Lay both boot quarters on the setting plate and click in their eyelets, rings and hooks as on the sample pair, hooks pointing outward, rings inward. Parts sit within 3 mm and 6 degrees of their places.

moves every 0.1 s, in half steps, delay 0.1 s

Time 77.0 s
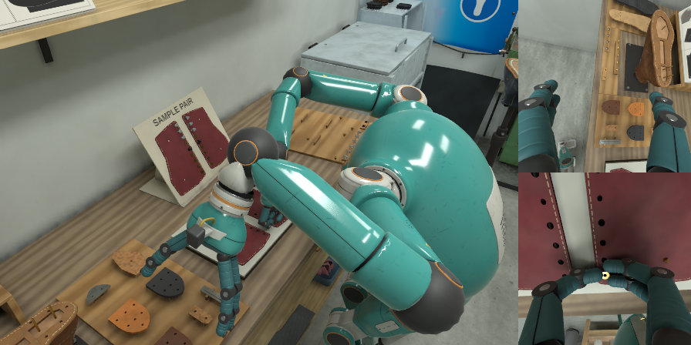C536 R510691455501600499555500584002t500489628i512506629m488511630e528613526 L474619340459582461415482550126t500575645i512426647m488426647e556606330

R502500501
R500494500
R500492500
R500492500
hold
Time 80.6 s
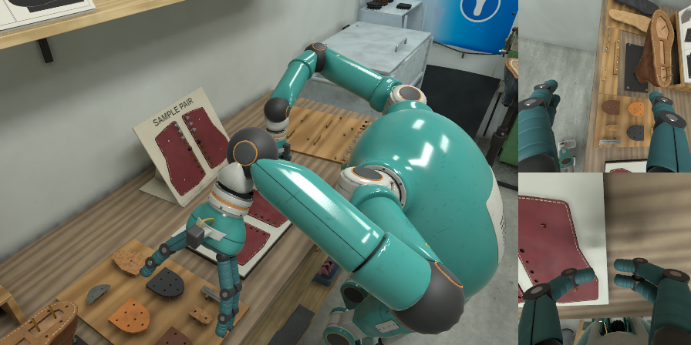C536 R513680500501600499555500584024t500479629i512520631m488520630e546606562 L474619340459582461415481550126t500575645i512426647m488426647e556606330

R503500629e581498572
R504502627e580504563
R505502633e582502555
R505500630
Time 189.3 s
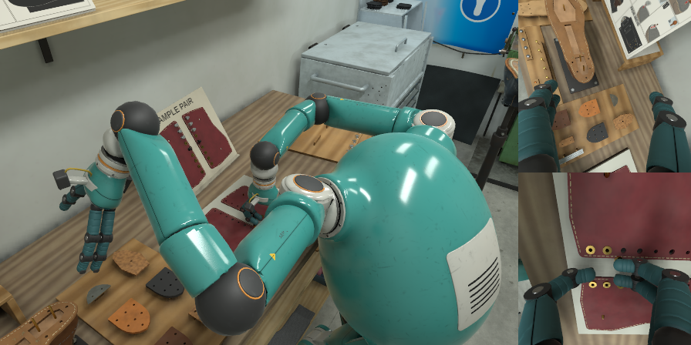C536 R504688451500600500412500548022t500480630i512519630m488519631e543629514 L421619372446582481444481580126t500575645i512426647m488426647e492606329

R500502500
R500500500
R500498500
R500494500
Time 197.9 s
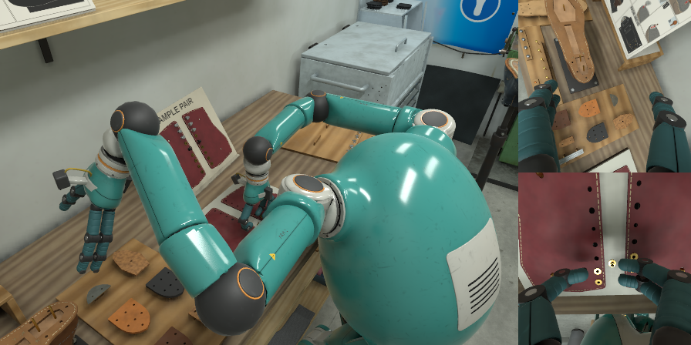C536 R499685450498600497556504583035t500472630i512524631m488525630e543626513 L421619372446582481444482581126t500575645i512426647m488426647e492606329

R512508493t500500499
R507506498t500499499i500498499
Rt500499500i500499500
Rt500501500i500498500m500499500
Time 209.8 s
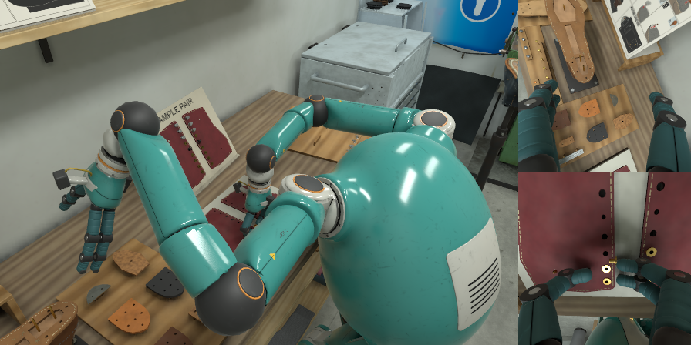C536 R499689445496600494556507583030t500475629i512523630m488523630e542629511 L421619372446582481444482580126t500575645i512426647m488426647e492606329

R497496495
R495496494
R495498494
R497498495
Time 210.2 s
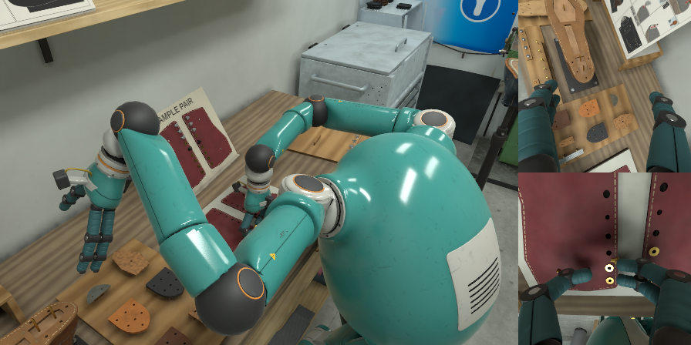C536 R498688444495600494556507583030t500475629i512523630m488523630e541629510 L421619372446582481444482580126t500575645i512426647m488426647e492606329

R497498495
R495498494
R496500493
R497500495
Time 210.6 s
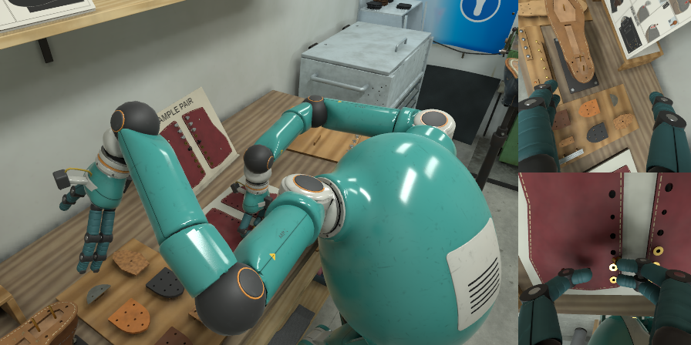C536 R497688443495600494556507583030t500475629i512523630m488523630e540628508 L421619372446582481444482580126t500575645i512426647m488426647e492606329

R497500495
R497500495
R495500494
R495500494
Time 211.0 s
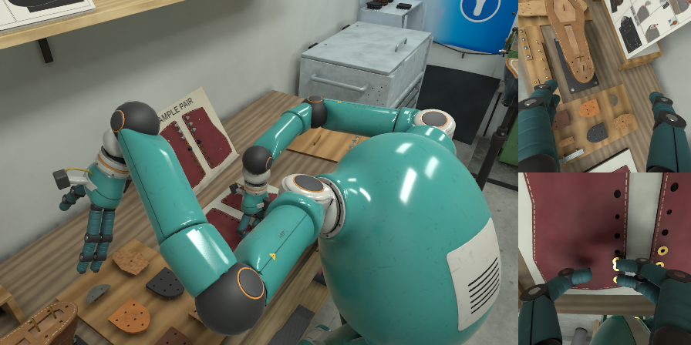C536 R497688441496600494556507583030t500475629i512523630m488523630e540628507 L421619372446582481444482580126t500575645i512426647m488426647e492606329

R497502495
R497502497
R497502497
R499504498
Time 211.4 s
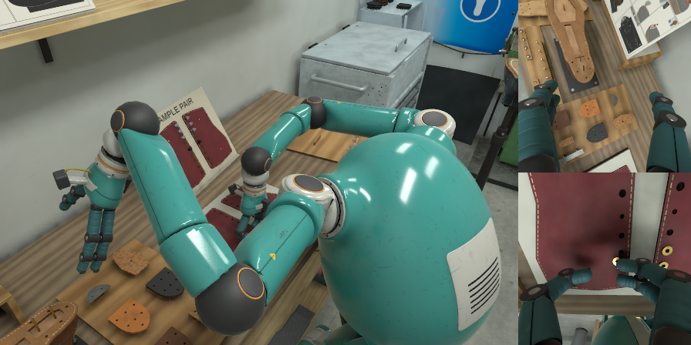C536 R496688441495600494556507583030t500475629i512523630m488523630e540628506 L421619372446582481444482580126t500575645i512426647m488426647e492606329

hold
Ri500501501
hold
hold
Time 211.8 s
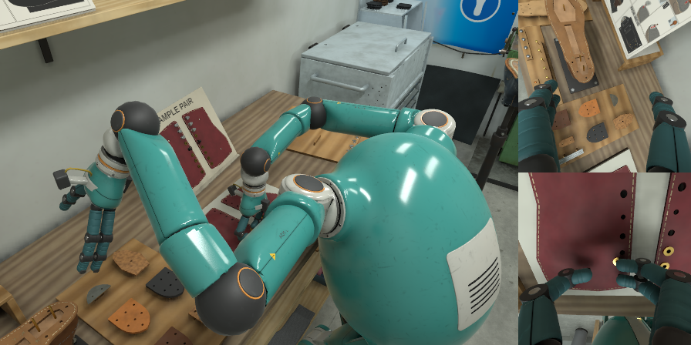C536 R496688440495600494556507583030t500475629i512522630m488523630e539628506 L421619372446582481444482580126t500575645i512426647m488426647e492606329

R501500498
R501498498
R500496500i500501501
R500494500i500501501
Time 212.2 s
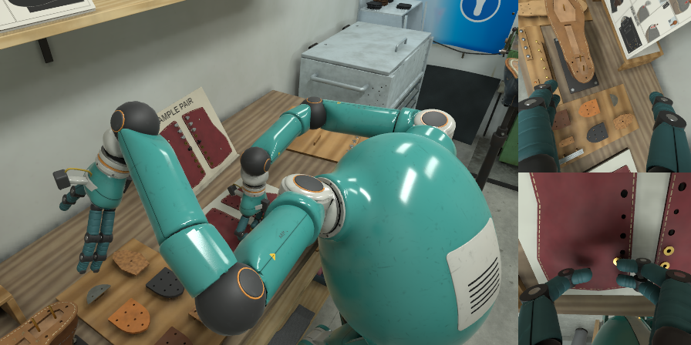C536 R496688440495600494556507583030t500475629i512523630m488523630e539628506 L421619372446582481444482581126t500575645i512426647m488426647e492606329

R500490500
R500486500i500499500
R499486502
R499488502
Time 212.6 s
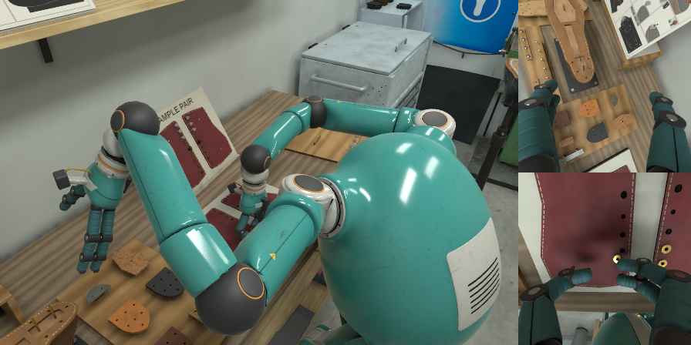C536 R496685440495600494556508583030t500475629i512524631m488523630e539627506 L421619372446582481444481580126t500575645i512426647m488426647e492606329

hold
R500498500
hold
hold
R498500508502500499500t500501500i500499499
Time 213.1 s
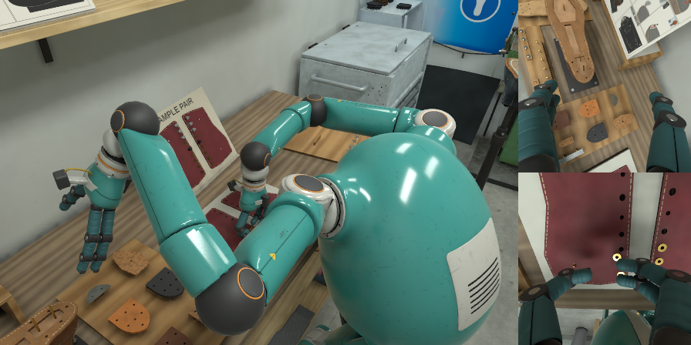C536 R496684440495600494556507583030t500475629i512523631m488523630e539626506 L421619372446582481444482580126t500575645i512426647m488426647e492606329

R497502518503500497500t500502500i500498499m500499500
R495504524506500495500t500501500i500499499
R495504524507500496500t500502500i500498500
R495504517506500495500m500499500
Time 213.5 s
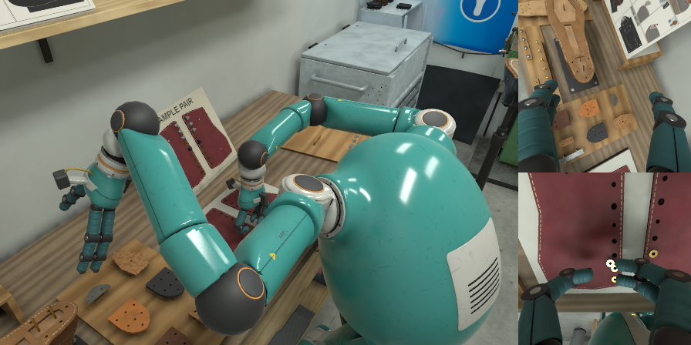C536 R495684444498600497556503583028t500477629i512522630m488522630e540626507 L421619372446582481444482581126t500575645i512426647m488426647e492606329

R496506513503500497500
Rt500499500
R499502504t500501500i500499500m500499500
Rt500501500
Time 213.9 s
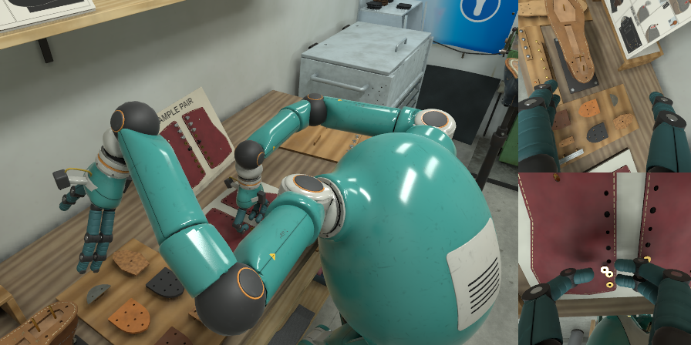C536 R494685447500600499556501583026t500477629i512520630m488521630e540626507 L421619372446582481444482580126t500575645i512426647m488426647e492606329

Ri500499500m500499500
Rt500500501i500500501m500500501
Rt500501500m500499500
Ri500501500
hold
R501502498t500504500i500496500m500496500
R501508498t500501500i500498500m500499500
R501514498t500501499i500498499
R500514500t500499500i500499500m500499500
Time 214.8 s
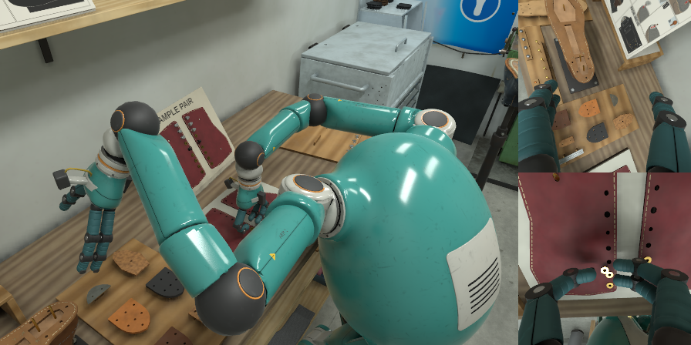C536 R495686447500600499556501583020t500481629i512518631m488518630e540626507 L421619372446582481444481580126t500575645i512426647m488426647e492606329

R500512500t500501499i500498499
R500508500t500502500i500498500m500497500
R500506500t500501500i500499500m500499500
Rt500501500i500499500m500499500
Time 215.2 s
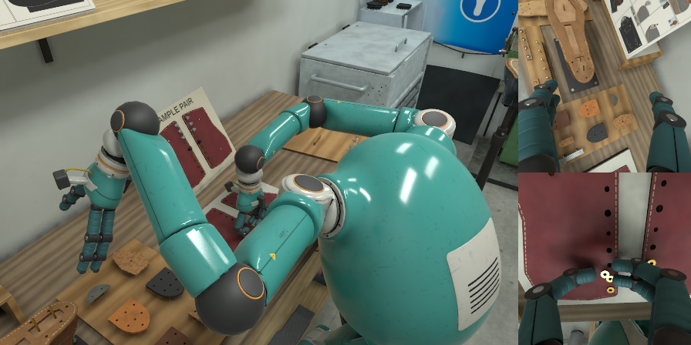C536 R495689446500600499556501583018t500481629i512516630m488517630e540628506 L421619372446582481444482581126t500575645i512426647m488426647e492606329

hold
Rt500501500i500499500m500499500
hold
Rt500501500i500499500m500499500
Rt500500501i500501500m500500501
Rt500501501i500500501
hold
Rt500504500i500496501m500495500
Rt500505500i500495500
Rt500505500i500494500m500494500
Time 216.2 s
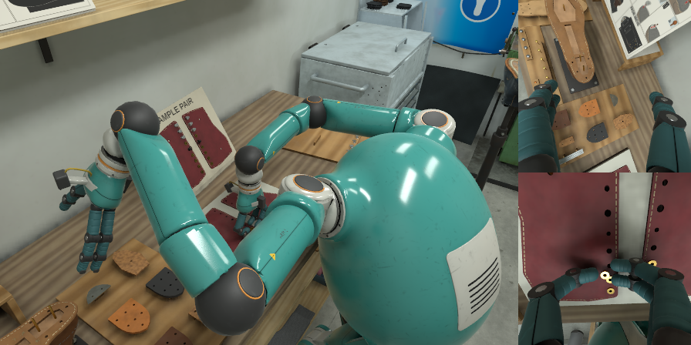C536 R495689446500600499556501583014t500484630i512515631m488515631e540628506 L421619372446582481444482580126t500575645i512426647m488426647e492606329

Rt500504500i500494500m500494500
Rt500503500i500494500m500494500
Rt500498499i500494499m500499499
Rt500500498i500499498m500498498
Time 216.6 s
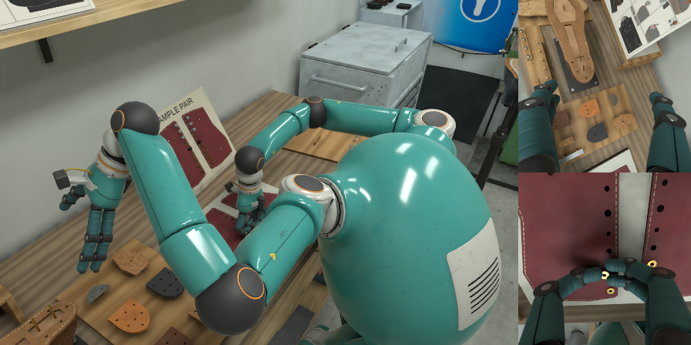C536 R495689446500600499556501583002t500489630i512507631m488509632e540628506 L421619372446582481444481580126t500575645i512426647m488426647e492606329

Rt500501498i500501499
Rt500503499i500501499m500498499
R500498500
R502494501
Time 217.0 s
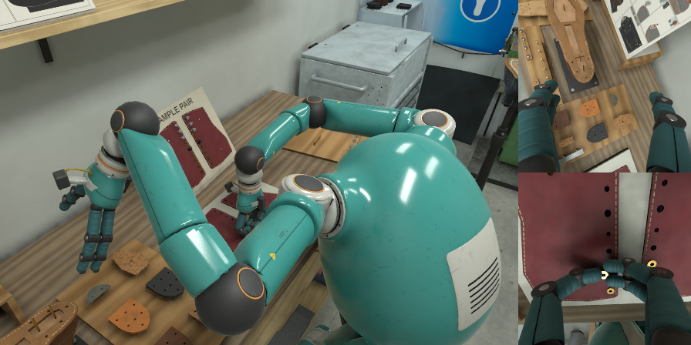C536 R494689446500600499556501583001t500489629i512506630m488508630e540628506 L421619372446582481444482580126t500575645i512426647m488426647e492606329

R500488500
R500486500
R500486500m500497499
R500488500
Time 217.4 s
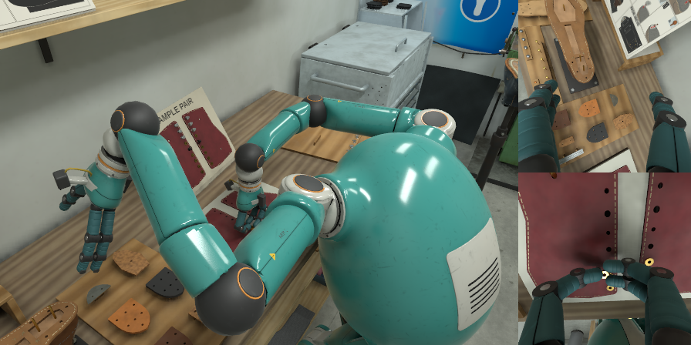C536 R495686447500600499556501583001t500489629i512506629m488508631e540626507 L421619372446582481444481580126t500575645i512426647m488426647e492606329

R500492500
hold
hold
hold
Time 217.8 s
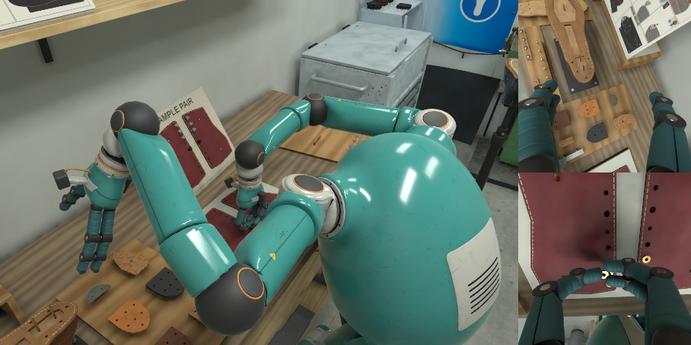C536 R495685447500600499556501583001t500489629i512506629m488508631e540626507 L421619372446582481444482580126t500575645i512426647m488426647e492606329

R498500506
R497502512
R494506513
R495510509
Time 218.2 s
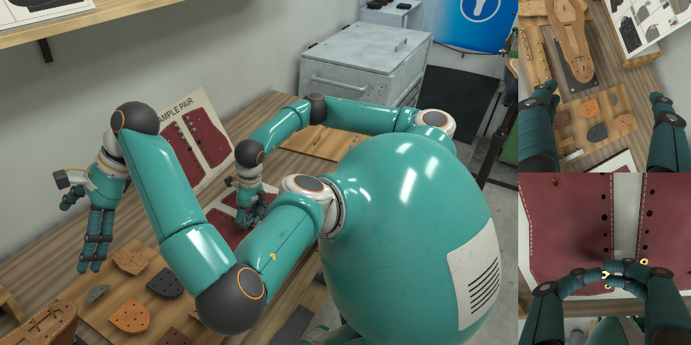C536 R494685448500600499556501583001t500489629i512506629m488508631e540626507 L421619372446582481444481580126t500575645i512426647m488426647e492606329

R498510506
R499510504
R499508502
hold
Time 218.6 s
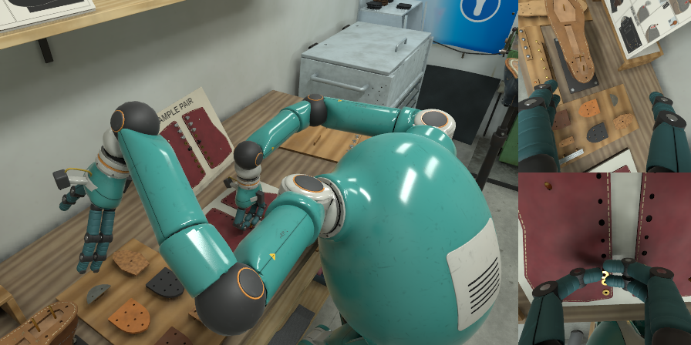C536 R494688449500600499556501583001t500489629i512506629m488508631e540627508 L421619372446582481444481580126t500575645i512426647m488426647e492606329

R500502500
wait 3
R502502501t500503499i500499500
R502504501
R500506500
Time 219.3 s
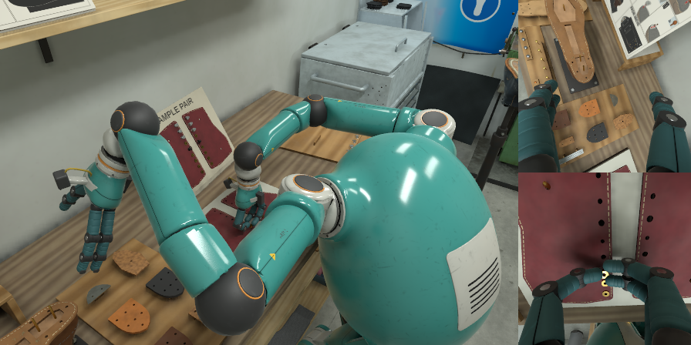C536 R494688449500600499556501583001t500489629i512506629m488508631e540627508 L421619372446582481444482580126t500575645i512426647m488426647e492606329

R500506500t500503498i500499500m500496498
Ri500499500
R500502500
R500502500
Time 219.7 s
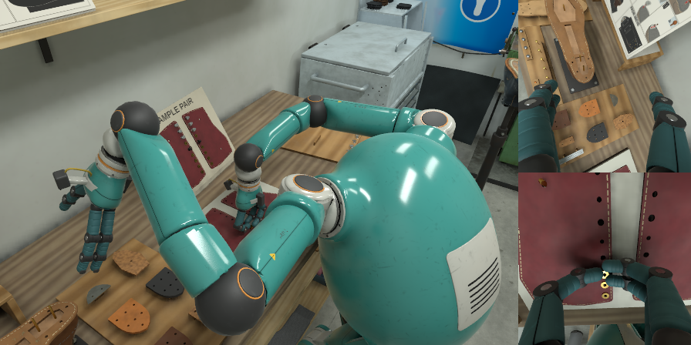C536 R494689449500600499556501583000t500489629i512505629m488508631e540628508 L421619372446582481444482580126t500575645i512426647m488426647e492606329

hold
hold
hold
R500504500
R500506500t500502499m500497499
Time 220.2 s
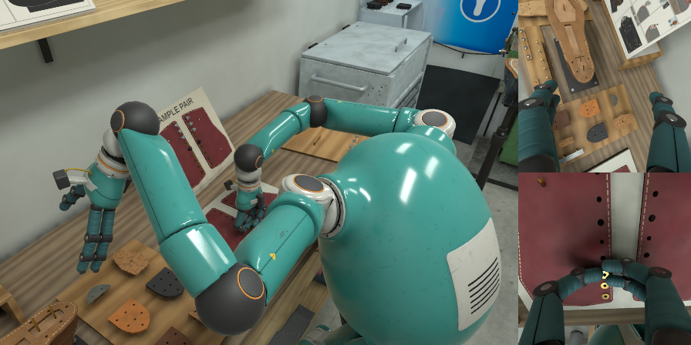C536 R494689449500600499556501583000t500489629i512505629m488508631e540628508 L421619372446582481444482580126t500575645i512426647m488426647e492606329

Rt500501500m500499500
Rt500499500i500501500m500501500
Rt500498500i500503500m500502500
Rt500496500i500504500m500504500
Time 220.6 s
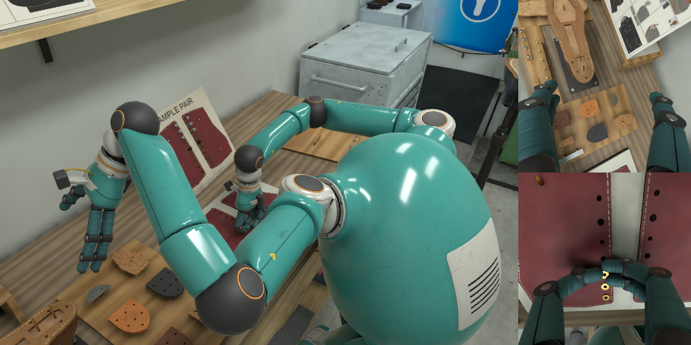C536 R494690449500600499556501583000t500489630i512505629m488508631e540629508 L421619372446582481444481580126t500575645i512426647m488426647e492606329

Rt500495500i500505500m500505500
Rt500497500i500507501m500505500
hold
Ri500504501
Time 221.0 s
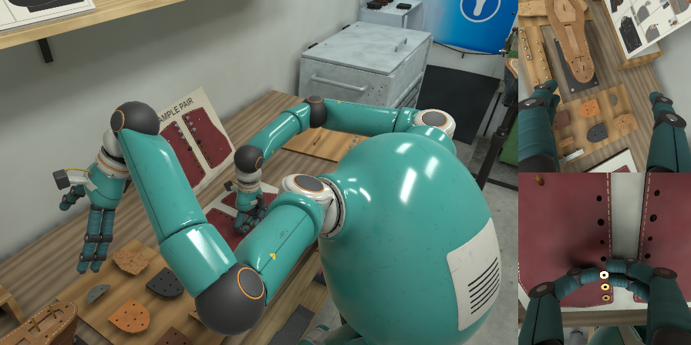C536 R494690449500600499556501583009t500485630i512510629m488513631e540629508 L421619372446582481444482580126t500575645i512426647m488426647e492606329

hold
hold
R500498500i500501500
R500496500t500505500i500496500m500495499
Rt500506500i500495500
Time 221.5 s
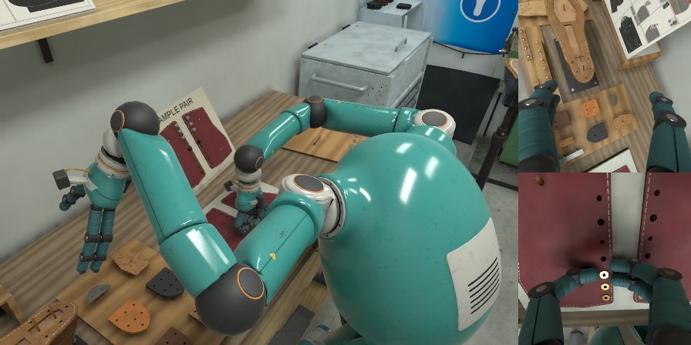C536 R494690449500600499556501583012t500485629i512514630m488515631e540629508 L421619372446582481444482580126t500575645i512426647m488426647e492606329

Rm500495500
Rt500504500i500495500m500495500
Rt500499500i500495500m500501500
Ri500495500m500500499
